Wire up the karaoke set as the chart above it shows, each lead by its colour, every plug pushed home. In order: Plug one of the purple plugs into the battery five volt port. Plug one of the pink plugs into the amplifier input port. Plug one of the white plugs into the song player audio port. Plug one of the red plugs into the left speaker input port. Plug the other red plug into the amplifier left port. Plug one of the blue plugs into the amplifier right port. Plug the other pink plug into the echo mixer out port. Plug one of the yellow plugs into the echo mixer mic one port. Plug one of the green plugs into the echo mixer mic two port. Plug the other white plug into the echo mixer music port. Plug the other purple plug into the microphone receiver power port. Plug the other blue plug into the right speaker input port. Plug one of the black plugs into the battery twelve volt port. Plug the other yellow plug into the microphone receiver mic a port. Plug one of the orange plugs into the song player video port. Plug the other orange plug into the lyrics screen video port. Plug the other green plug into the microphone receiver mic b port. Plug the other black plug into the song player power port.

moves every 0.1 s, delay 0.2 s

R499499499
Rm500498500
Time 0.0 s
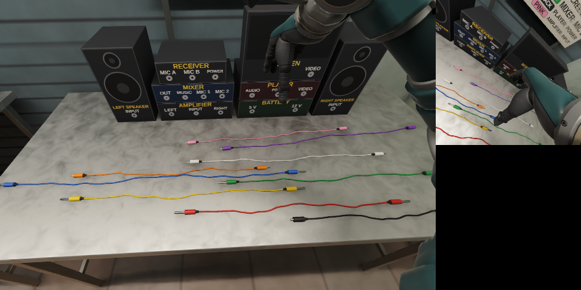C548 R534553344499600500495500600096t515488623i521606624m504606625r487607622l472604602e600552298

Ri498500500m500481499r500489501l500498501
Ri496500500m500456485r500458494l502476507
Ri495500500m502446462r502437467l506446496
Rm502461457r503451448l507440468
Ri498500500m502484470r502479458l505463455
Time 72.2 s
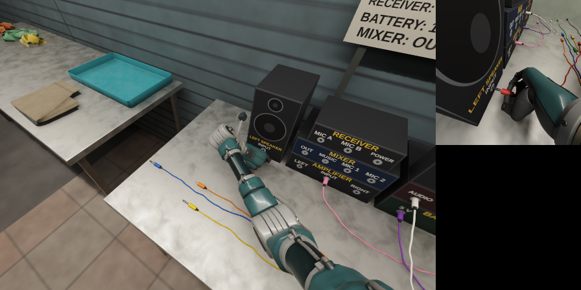C548 R545656373530585543583499444002t519534606i519558608m506545563r490544556l478542551e538618290

R501499502
R501499502
R502499503t501509496i501491495
R503499504t501511495i501489494
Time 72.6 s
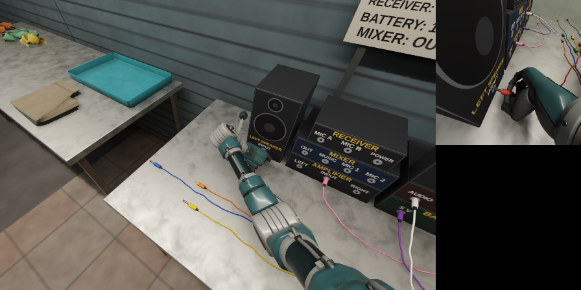C548 R546656374530585543583499444002t519534606i519558608m506545563r490544556l478542551e538618291

R503499505t501513494i501487493
R503499505t502515492i503486491
R502499504t502516491i501483489
R502499505t503517490i499481486
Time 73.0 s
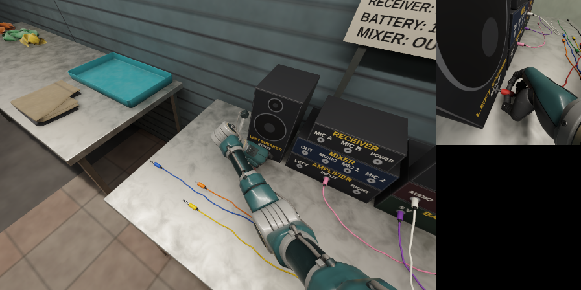C548 R547656376530585543583499444002t518535606i524558609m506545563r490544556l478542551e538617292

R503500504i503482488
R504499504t505516491
R504499506t505516492
R505499507
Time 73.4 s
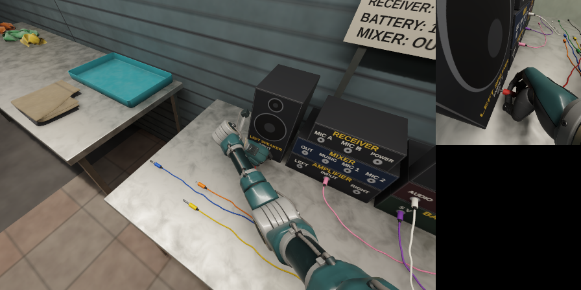C548 R548656378530585543583499444001t516536605i519558608m506545563r490544556l478542551e538616293

R505499508
R505499508
R505499507
R504499507
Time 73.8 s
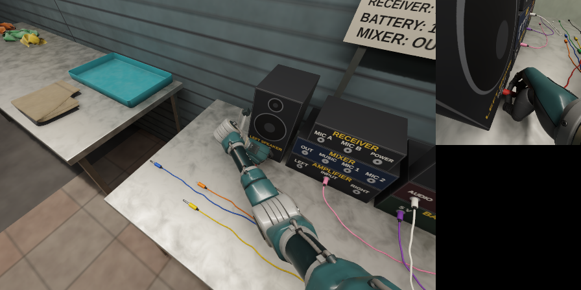C548 R549656380530585543583499444001t516536605i519558608m506545563r490544556l478542551e538614295

hold
Rt504516491
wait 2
R502499503t502510496i502488494
R501499501t500502499i500497499
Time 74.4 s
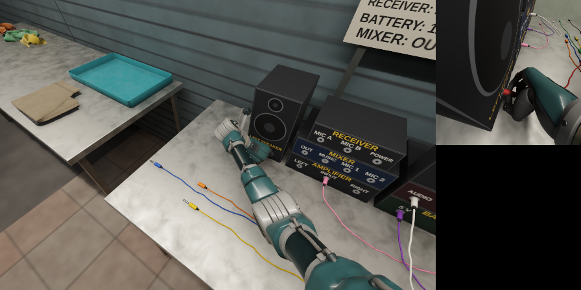C548 R549656381530585543583499444001t516536605i519558608m506545563r490544556l478542551e538613296

R500500500t500499500i500501500
R499500499t500498500i500501500
R498496496t501497500i500501499
R496492493t500497501i500501500
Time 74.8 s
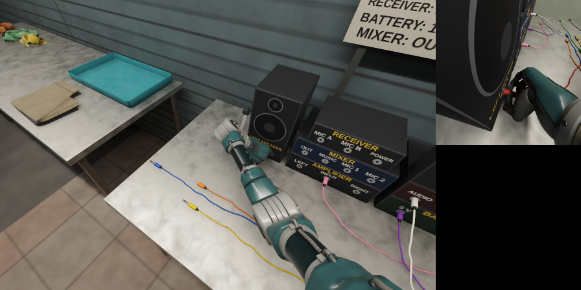C548 R549656380530585543583500444003t515535605i518560609m506545563r490544556l478542551e538614295

R493486488t501493502i500507500m500499503r500498502l500499502
R490483482t501495501i499506500m500499507r500499504l500499503
R485479478m500498507r500498507l501497504
R482477475t501499500m500500506r500499504l501499505e478513481
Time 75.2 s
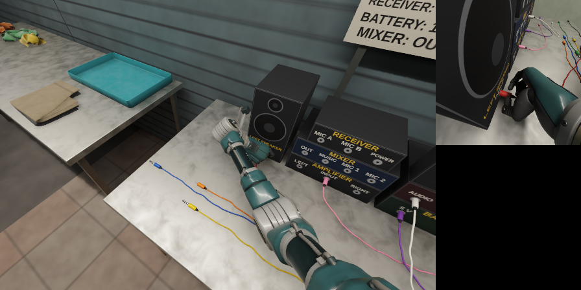C548 R546651375529585543583500444012t516528606i518566608m506544566r490542558l478541553e539617291

R482477474m500500505r499500503e462514475
R483480474501501499500r500500502l500500503e460510475
R487483480r500500502e468505481
R490487485r500500502l500500502e477501488
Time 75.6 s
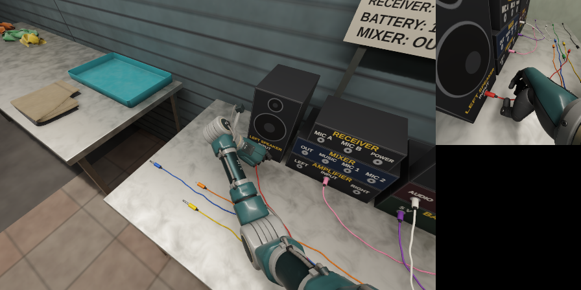C548 R539641365529585544583500444013t517527606i517567608m506543573r490541563l479539558e527623282

R494493492r500500502e487500494
R497498497r500499501
Rr500499501
hold
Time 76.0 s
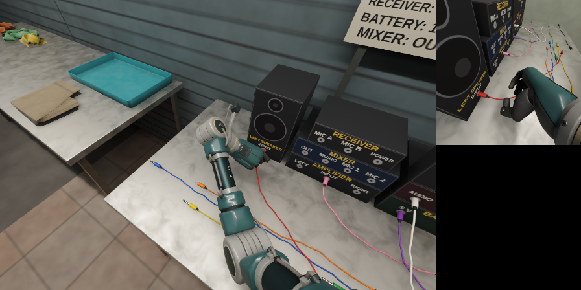C548 R537638361530585544583500444013t517527606i517567608m506543574r490541566l479539560e521623278

B499501499
B492505490
B479512474
B466520457
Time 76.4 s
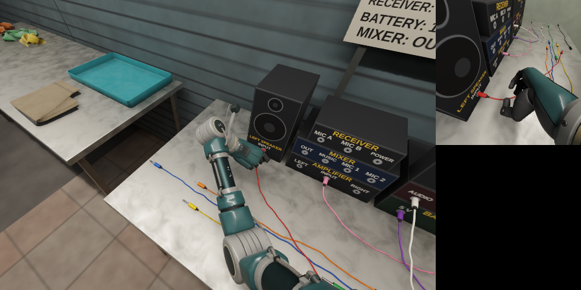C548 R537638361530585544583500444013t517527606i517567608m506543574r490540566l479539560e520623277

B458526446
B456527444
B461524450
B472517464
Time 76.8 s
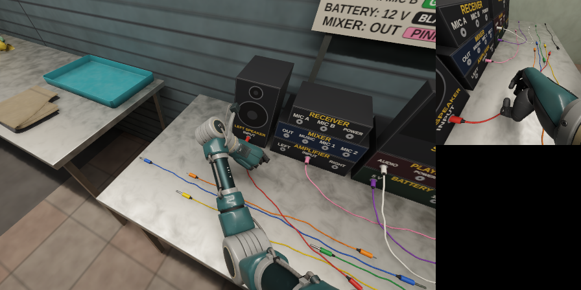C548 R536637361530584544583500444013t517527606i517567608m506543574r490540566l479539560e520623278

B487509482
hold
hold
hold
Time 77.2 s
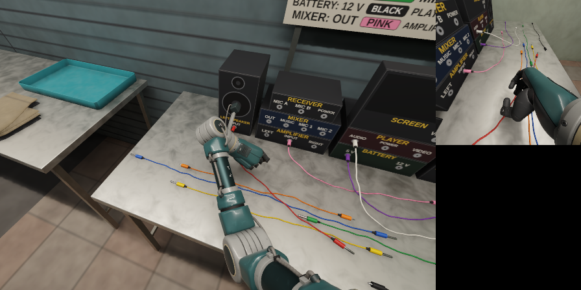C548 R537637362530584544583500444013t517527606i517567608m506543574r490540566l479539560e521623280

hold
hold
hold
hold
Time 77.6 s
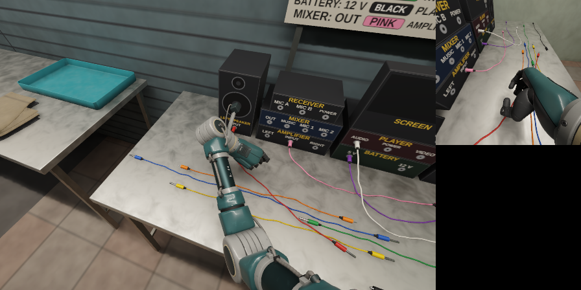C548 R537638361530584544583500444013t517527606i517567608m506543574r490540566l479539560e520623278

hold
hold
R505496491500498500500
R512492482500495500500
R520490474500493500500
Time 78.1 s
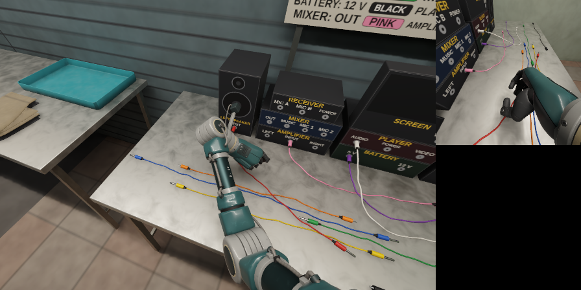C548 R537637361530585544583500444013t517527606i517567608m506543574r490540566l479539560e521624277

R524488468500491500500
R529483460500489500500
R532478453500487499500e525520460
R534477449500486499500
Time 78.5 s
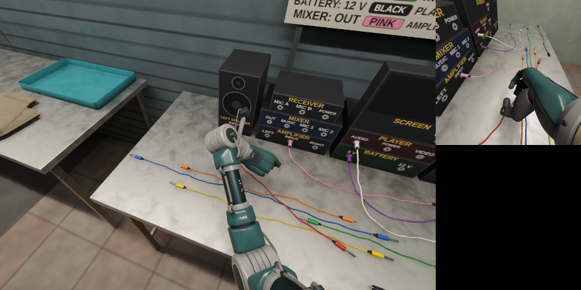C548 R546633349524585547589500455013t517527606i517567608m506543574r490540566l479539560e530633265

R533478449500487499500
R530481456500489499500
R525486464500491500500
R520491473500493500500
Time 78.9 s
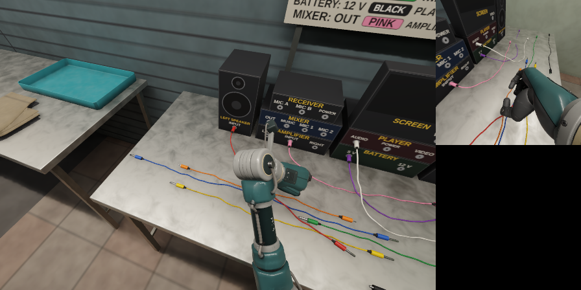C548 R560623328514584552596500474013t517527606i517567608m506543574r490540566l479539560e541638248

R514494480500494499500e518501483
R507496489e512500491
R502499496
hold
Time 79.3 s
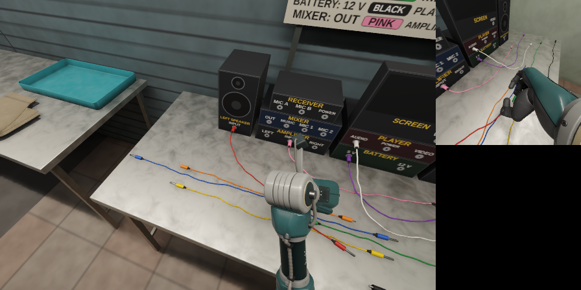C548 R568619318509584553599500484013t517527606i517567608m506543574r490540566l479539560e548639240

hold
hold
R499499499
hold
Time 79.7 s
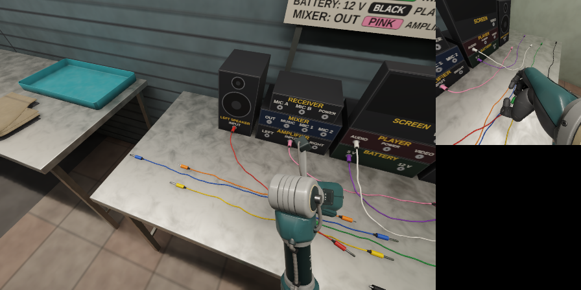C548 R568619317509584553599499484013t517527606i517567608m506543574r490540566l479539560e548639240

R500499500
R501498502501499498500
R502497504502498497500
R502496506502498496500
R503494508503497495500
R503492511504496493500
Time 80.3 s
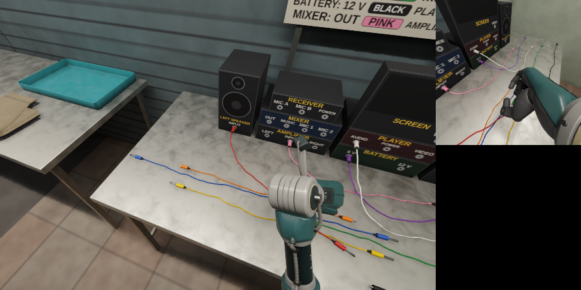C548 R569619319511583554599497486013t517527606i517567608m506543574r490540566l479539560e549639240

R504492512505495492500
R504491514506494491500
R503490516506493490500
R502488517507492489500
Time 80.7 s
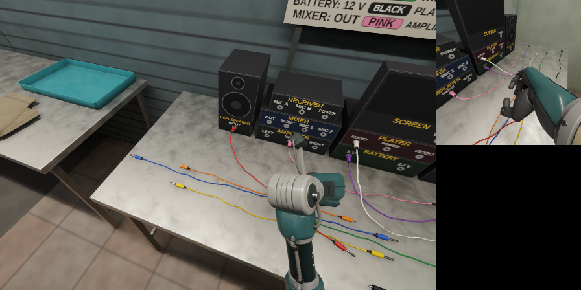C548 R571615325515578560599487491013t517527606i517567608m506543574r490540566l479539560e554639240

R501487519507491488500
R499486520507490487500e516497498
R497485521508489486500
R494486522509488486500
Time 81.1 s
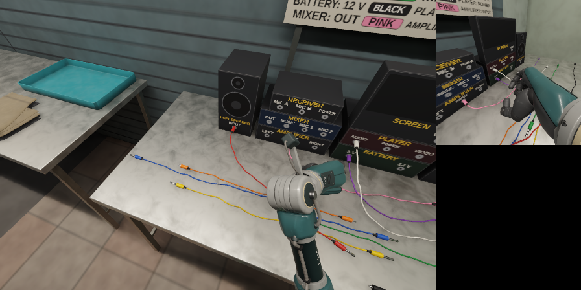C548 R573610333520569569596471502013t517527606i517567608m506543574r490540566l479539560e561638240

R491487522508486485500
R487487522508484484500
R484488521508483484500e524492496
R480491520507481484500e524491496
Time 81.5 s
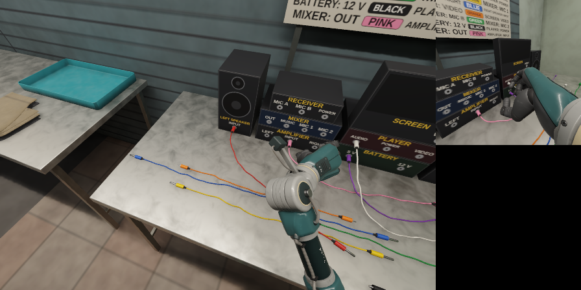C548 R570604344519556580585449515013t517527606i517567608m506543574r490540566l479539560e571635239

R476494518506480484500e527489496
R473497516506478483500e529487497
R470502513505476483500e530485497
R468508510503475483500e530483497
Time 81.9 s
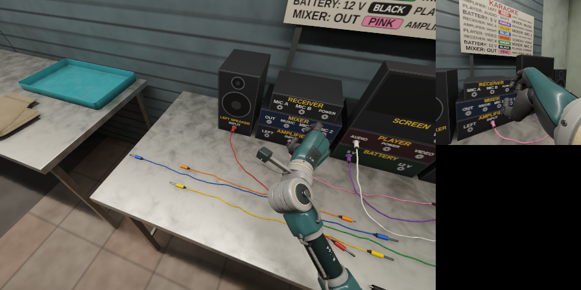C548 R561600353508545589564429530013t517527606i517567608m506543574r490540566l479539560e582631238

R466513505501474484500
R466520500500473484500
R467526494498471483500
R470528490497470483500
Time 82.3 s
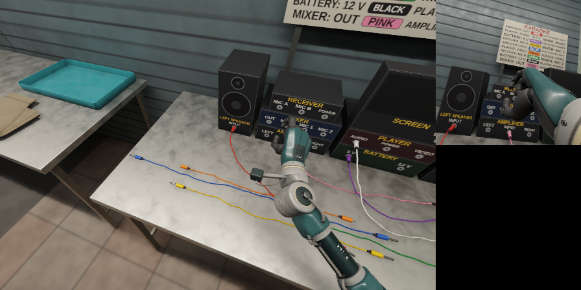C548 R546604358485542589530416545013t517527606i517567608m506543574r490540566l479539560e594623237

R478520489498471483500
R490497491501472484500e534465510
R501472493504473486500
R508459491503475486500e531459510
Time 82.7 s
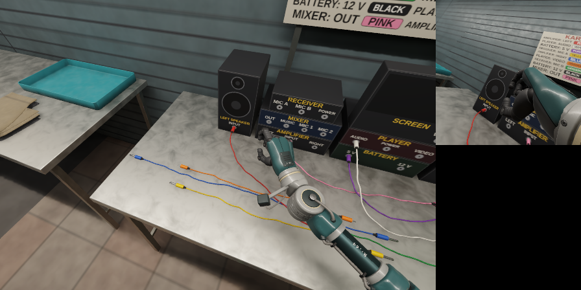C548 R535614354461552576486415551013t517527606i517567608m506543574r490540566l479539560e607611240

R510459488502477484500e527459509
R513467488502479479500e520464508
R517475490505481475500e513472507
R524482493507483471500e510477507
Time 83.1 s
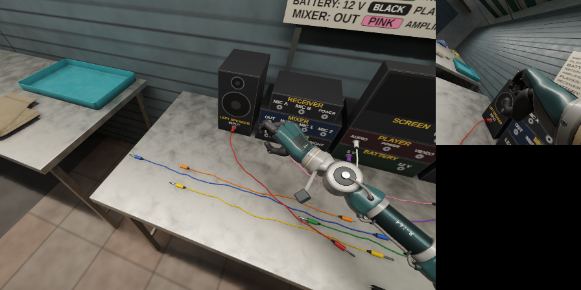C548 R538599349449560562451421536013t517527606i517567608m506543574r490540566l479539560e619593244

R529484494509484469500e508480506
R532486492508483469500e507480507
R521498488503482473500e505483509
R500517487496483482500e501491514
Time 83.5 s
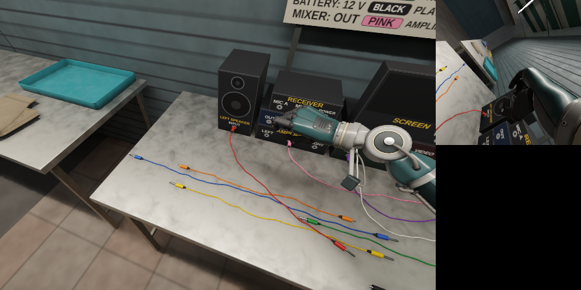C548 R550592346464573558415449511013t517527606i517567608m506543574r490540566l479539560e623583247

R485529487492485490500e497497518
R481531487491486493500e497499517
R483529485491486493500e497497517
R486528484491486492500e497496517
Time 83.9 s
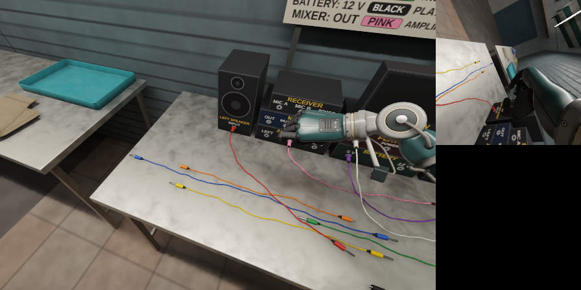C548 R550600341470584545405471491013t517527606i517567608m506543574r490540566l479539560e622581254

R489527483491487492500e497494516
R492525482492487492500e497493515
R495523482492487491500e497493515
R499522482492488491500e497492514
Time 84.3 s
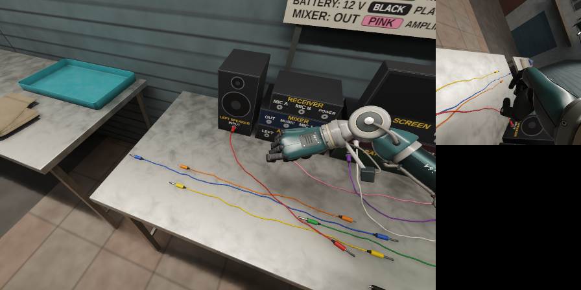C548 R545613334473592528405479475013t517527606i517567608m506543574r490540566l479539560e621578261

R502521482492488491500e498490513
R504519482492488491500e497490514
R507516483492489491500e497490513
R510515483492490491500e498490510
